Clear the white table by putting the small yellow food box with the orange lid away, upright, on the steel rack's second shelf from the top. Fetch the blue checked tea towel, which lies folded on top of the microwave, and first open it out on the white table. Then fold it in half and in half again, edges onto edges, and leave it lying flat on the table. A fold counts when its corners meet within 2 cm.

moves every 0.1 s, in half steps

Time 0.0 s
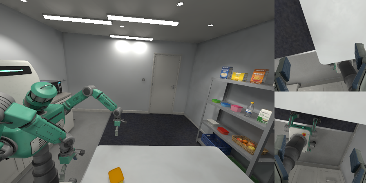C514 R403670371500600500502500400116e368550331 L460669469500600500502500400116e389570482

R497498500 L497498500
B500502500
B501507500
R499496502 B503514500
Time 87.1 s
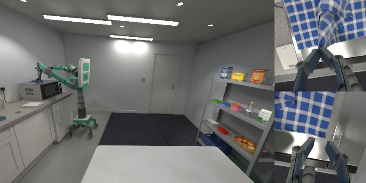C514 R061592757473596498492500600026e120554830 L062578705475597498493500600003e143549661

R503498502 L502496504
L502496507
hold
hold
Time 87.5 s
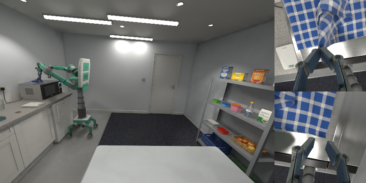C514 R061592757473596498492500600026e120554829 L062578706475597498493500600003e143549661

hold
R497506500
R488518499499500502500
R479538495
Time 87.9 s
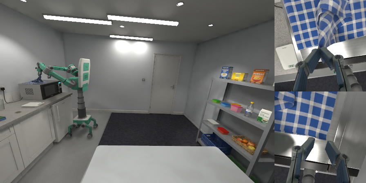C514 R059595756473596498492500600026e119555829 L062577706475597498493500600003e143549661

R474550491
R479554492e480538483
R488546496e482534491
R497532500
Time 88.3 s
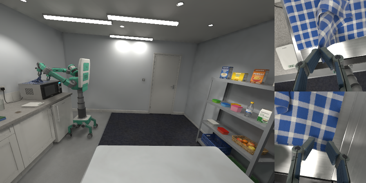C514 R054605754473596498492500600026e116560827 L061578706475597498493500600003e143549661

R503518502
hold
R503500502
hold
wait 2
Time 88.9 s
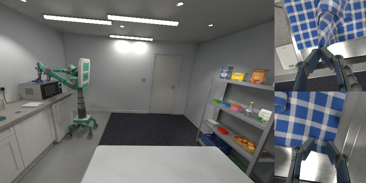C514 R054607754473596498492500600026e115561827 L062578706475597498493500600003e143549661

hold
R504496505
hold
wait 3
R500498503
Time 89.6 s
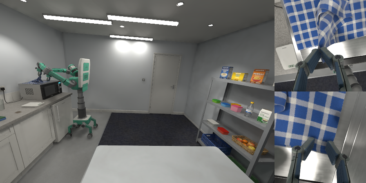C514 R055607754473596498492500600026e115561828 L062578706475597498493500600003e143549661

R500500503
R502502504
R503502502
R502502504
R500504503
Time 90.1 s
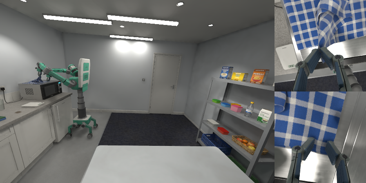C514 R054608754472596498492500600026e115561828 L062577706475597498493500600003e143549661

hold
R503502502500500500492
hold
hold
hold
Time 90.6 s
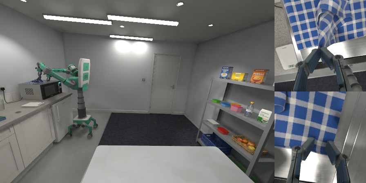C514 R054608754472596498492500600023e115561828 L062578706475597498493500600003e143549661

hold
R500502503
R500502503500500500493
hold
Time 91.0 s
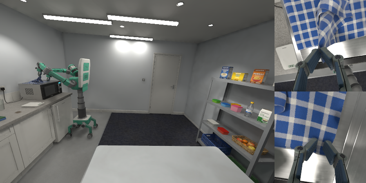C514 R054608754472596498492500600011e115562827 L062578706475597498493500600003e143549661

R502500504500500500494
R502502504500500500494
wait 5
R502504504
hold
hold
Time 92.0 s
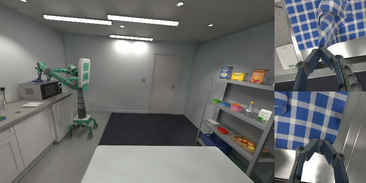C514 R054608754472596497492500600008e115562828 L062577706475597498493500600003e143549661

R503492502
R505482504
R506466505
R508456503499500502495
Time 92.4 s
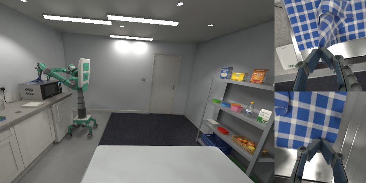C514 R054605754473596498492500600001e116560827 L061578706475597498493500600003e143549661

R508466503
hold
hold
R502500504500500500508
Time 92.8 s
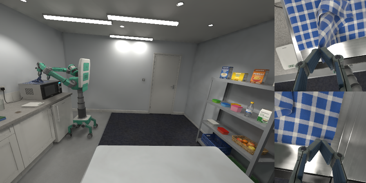C514 R055601754472596497492500600000e117559827 L062577706475597498493500600003e143549661

R502502504500500500521
R502506504501500498500
R502510504500500497528
R502516504500500497500
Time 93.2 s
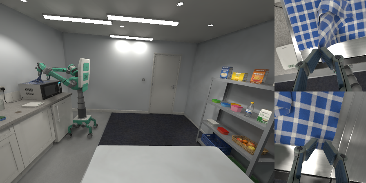C514 R055603754473596498492500600027e116559827 L062577706475597498493500600003e143549661

R501518506
R504518505501500498500
R504512505
R503506502
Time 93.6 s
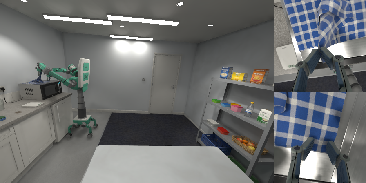C514 R055607755474597498492500600028e116561827 L062578706475597498493500600003e143549661

hold
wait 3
R503498502
R503500502
R503502502
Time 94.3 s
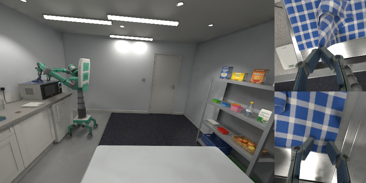C514 R055608755474597498492500600028e116561827 L062578706475597498493500600003e143549661

R502502504
hold
R502502504500500500490
R502500504500500500490
R502500504500500500490
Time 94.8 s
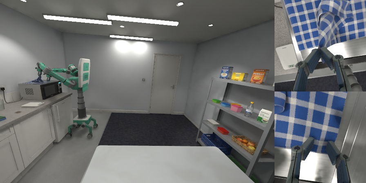C514 R054608755474597498492500600026e115561827 L062577706475597498493500600003e143549661

hold
hold
hold
R502500501500500500493
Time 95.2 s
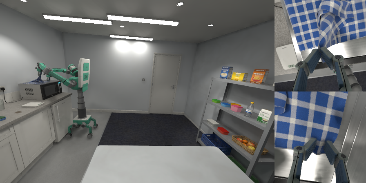C514 R054608755474597498492500600014e116561827 L062578706475597498493500600003e143549661

hold
R503502502
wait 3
R502500504500500500494
R502500504500500500494
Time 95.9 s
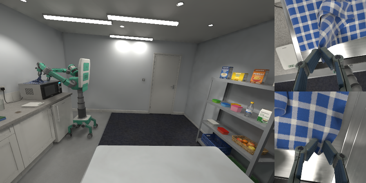C514 R054608755474597498492500600012e116561827 L062578706475597498493500600003e143549661

R502502504500500500494
hold
R503500502
hold
hold
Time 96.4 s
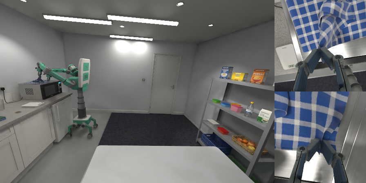C514 R054608755474597498492500600004e116561827 L062577706475597498493500600003e143549661

hold
hold
hold
hold
hold
R502502504
hold
R502500504
hold
hold
R502502504
hold
hold
R502500504
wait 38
L503496502
R505490504499500502500 L503490500499500502500
R508476506 L502482497499500504500
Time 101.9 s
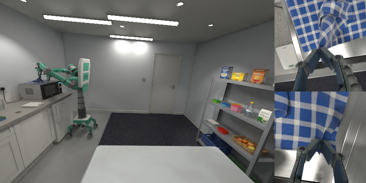C514 R054608755474597498492500600004e116561827 L062577705475597498493500600003e143548661

R513454510498502506500 L503468492500500507500
R518436513498502509500 L506458489500502507500
R521420515500502510500 L506448485500502510500
R522412521500502510500e520468513 L506444482499500512500
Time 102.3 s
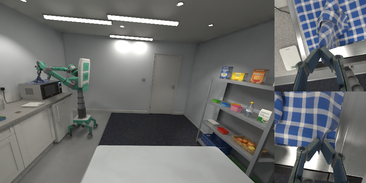C514 R057596757469595498493500600004e120554830 L062570703470595498494500600003e146546660

R519408531499502512500e521468523 L511440476499500514500
R517408545499500512500e523466532 L513440472499500514500
R517406557499500512500e527462540 L519438467499500514500
R518404563498500513500e528462546 L523436462498500513500
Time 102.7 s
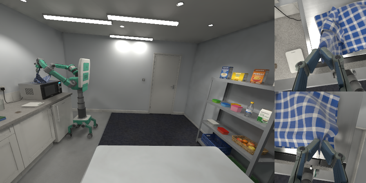C514 R060578764461592497494500600004e125545837 L064558696461592498494500600003e151543657

R516404569499500514500e530466547 L524434461498500513500
R515402571499500514500e532468544 L524434461499500514500
R516404569499500514500e532472541 L523436462499500514500
R516402569499500514500e531474538 L524436461499500514500
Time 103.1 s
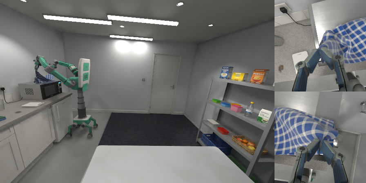C514 R063558778452588496494501600004e133538848 L068545688452588497494500600003e158541653

R516404569499500514500e531476535 L526436462498500513500
R516406572499502514500e531478535 L525436466498500513500
R520412577499502514500e532482541 L527438477498500516500
R524418582499500514500 L529444491498500516500
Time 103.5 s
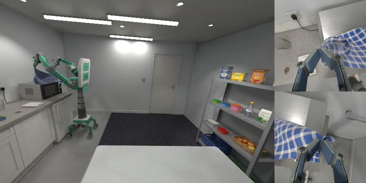C514 R066540792443582496494501600004e140533857 L073533680444582497494500600003e164539651

R527426592499500514500 L534446508498498516500
R531432595499500514500 L536448519499498514500e517492500
R533438599499500514500 L538452526499500514500
R534444595499500514500e534504562 L538458526500500513500
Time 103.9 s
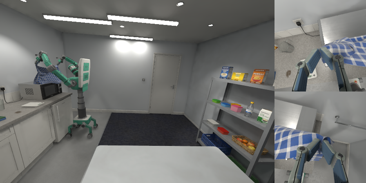C514 R072526811435576495493501600004e149531871 L080523683435576496494500600003e169537650

R543458584500502510500e532508561 L548470523500500510500
R557478567 L560486520
R574506547501500498500 L577512514500500497500
R587530530500500493500 L589534511500500493500
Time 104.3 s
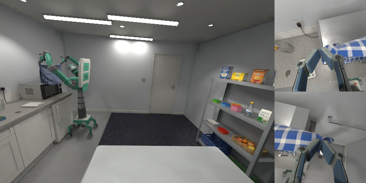C514 R083521825432573495494501600004e157533884 L091521687432573495493500600003e177536646

R590544517501500488500e528518550 L590544507501500488500e535522459
R583544509501500488500e520518540 L584544505502502487500e527522463
R562536506501500488500 L563536502501500488500e519518474
R542524504 L542524501500500493500
